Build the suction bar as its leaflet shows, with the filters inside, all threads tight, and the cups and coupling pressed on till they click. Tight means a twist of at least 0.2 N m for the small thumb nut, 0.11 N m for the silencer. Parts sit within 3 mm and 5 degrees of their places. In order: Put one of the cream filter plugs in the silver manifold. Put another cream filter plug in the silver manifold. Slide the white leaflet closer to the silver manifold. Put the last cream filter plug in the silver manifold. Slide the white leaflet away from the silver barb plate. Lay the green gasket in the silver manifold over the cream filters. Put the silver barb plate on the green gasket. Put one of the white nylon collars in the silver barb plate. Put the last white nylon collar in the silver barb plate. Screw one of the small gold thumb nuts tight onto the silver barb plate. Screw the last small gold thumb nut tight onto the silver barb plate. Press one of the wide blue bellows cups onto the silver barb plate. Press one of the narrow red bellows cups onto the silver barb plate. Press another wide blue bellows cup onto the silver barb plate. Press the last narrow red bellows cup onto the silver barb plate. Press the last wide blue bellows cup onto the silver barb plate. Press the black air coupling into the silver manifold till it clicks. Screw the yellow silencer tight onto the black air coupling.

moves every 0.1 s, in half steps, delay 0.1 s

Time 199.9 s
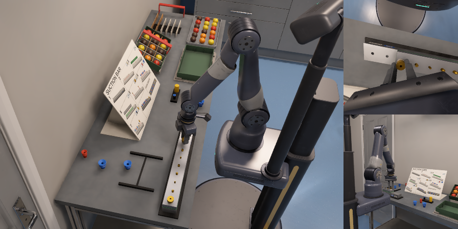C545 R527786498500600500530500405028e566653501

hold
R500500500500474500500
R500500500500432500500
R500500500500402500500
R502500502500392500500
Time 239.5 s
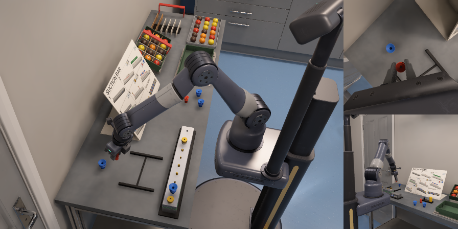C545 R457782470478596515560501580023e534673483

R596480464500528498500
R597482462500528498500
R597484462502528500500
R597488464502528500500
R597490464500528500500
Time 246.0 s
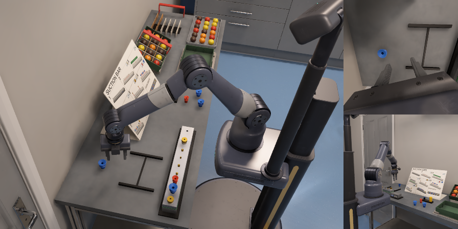C545 R454782467498600506599501512054e528679484

R428536532492508499500
R453534520494506501500
R475526510496504501500
R491514506
R500504502
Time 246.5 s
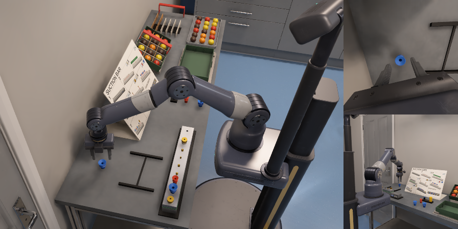C545 R440790473500600500600500506054e515695488

hold
hold
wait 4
R504498499
hold
hold
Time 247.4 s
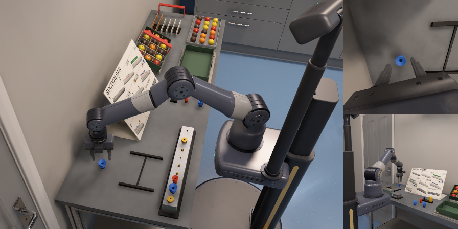C545 R440791473500600500600500506054e515695488

hold
R500516500
R499532496
R501536496
R502528500498498500500
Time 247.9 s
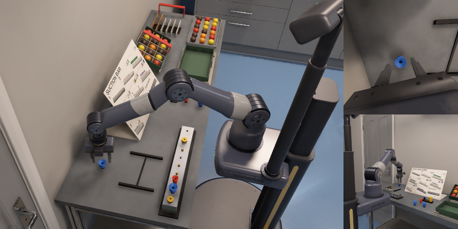C545 R440796472500600500600500506054e514697487

R502524502
R502520502
R502512500
R502506502
hold
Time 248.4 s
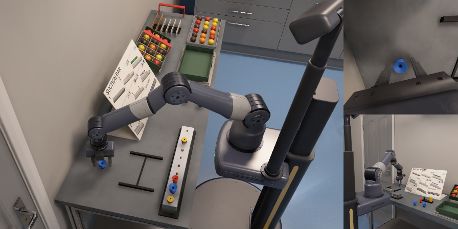C545 R440801472500600499600500507054e512701487

hold
hold
R502498500500500500470
hold
R502498502
hold
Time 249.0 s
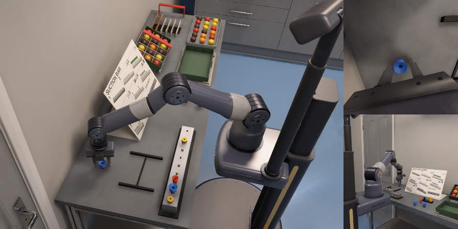C545 R440802472500600500600500507039e512701487

hold
hold
R506486501
R514468500
R534454495
R561448490
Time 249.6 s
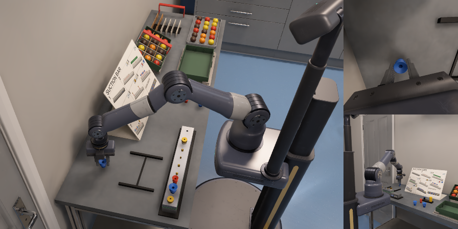C545 R441799472500600499600500507032e513698487

R583448489
R591454487
R595462487
R597466486
R597468486
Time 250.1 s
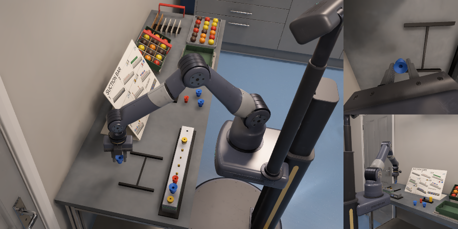C545 R462786469500600500600500507032e528678486

R599470484
R599474486
R599478486500502500500
R597480486
R599482484
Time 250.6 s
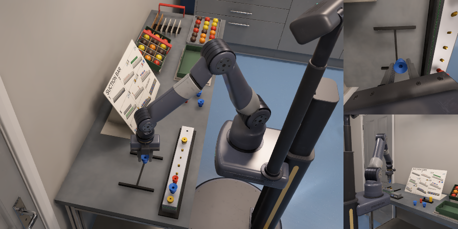C545 R488779464499600500600501506032e547663486

R599488484
R599496486
R585506488
R560514492
R534516495
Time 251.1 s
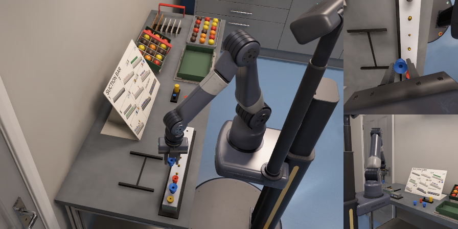C545 R514778460499600500600501506032e563655486

R514512498
R504506501
hold
R500500502
hold
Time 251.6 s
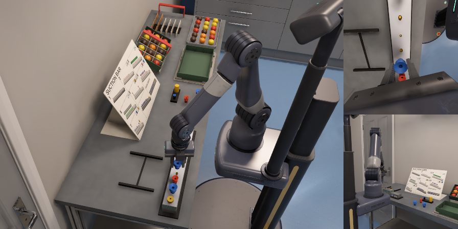C545 R518780459500600500600500506032e564655486

hold
hold
hold
R498500502
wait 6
R503502491
R505504481
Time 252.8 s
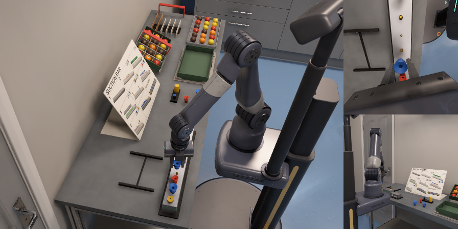C545 R518781459500600500600500506032e563655485

R503512483
R502518489
R501520496498500500500
R500518500
R500518502
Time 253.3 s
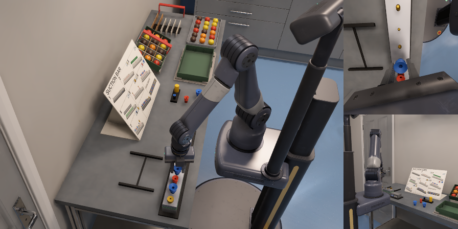C545 R519785456500600499600500506032e561657482

R502518502
R502510502
hold
hold
R502502502
R502498502
R502496502
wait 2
R502496502500500500522
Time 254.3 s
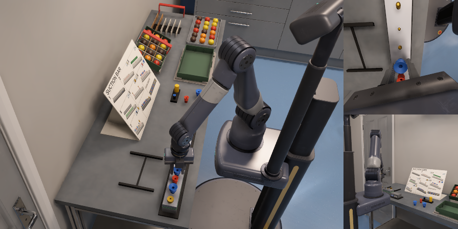C545 R518787456500600499600500506032e559658481

hold
hold
hold
hold
hold
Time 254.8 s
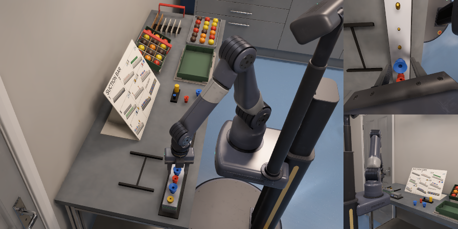C545 R519786456500600499600500506054e559658481

R500490502
R500474502
R503462508
R505456517500502500500
R513458541
R522466573500504500500
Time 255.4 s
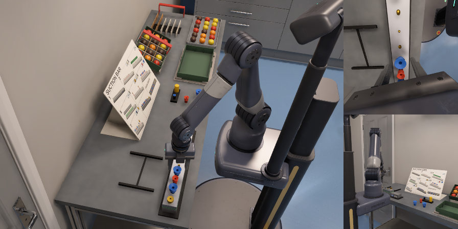C545 R519779457500600499600500505054e565655485

R528476597500506500500
R529484605500508500500
R529492607502506500500
R529498607502506500500
R529500607502506500500
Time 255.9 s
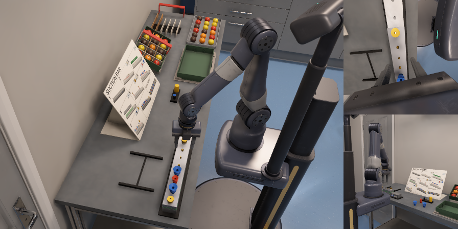C545 R526773481499600499600501500054e578650498

R530502609502506500500
R530504609502506500500
R529506607502506500500
R529510607504506499500
R529512607504506499500
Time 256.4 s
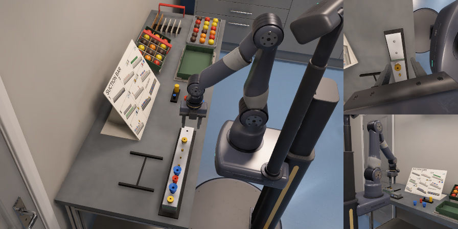C545 R534774510499600498600500494054e586649503

R529512607502506500500
R530514609502506500500
R527516607504506499500
R527518607504506497500
R529520607502506498500
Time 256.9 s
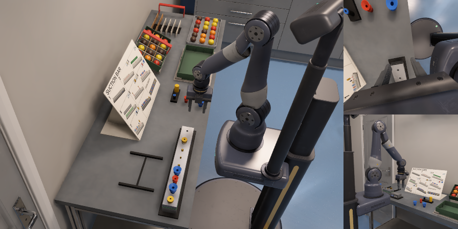C545 R541777538499600499599501489054e582650510

R529524605502506500500
R529528603502506500500
R528534601502506500500
R524538587502506500500
R516538562502504498500
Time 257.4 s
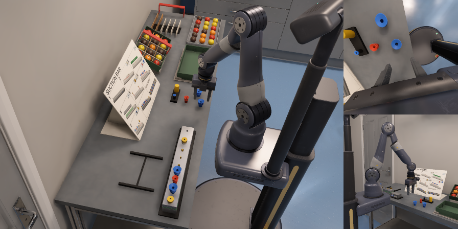C545 R549784566499600499598501483054e575654529

R508532535502502498500
R502518514502502500500
R501508504
hold
hold
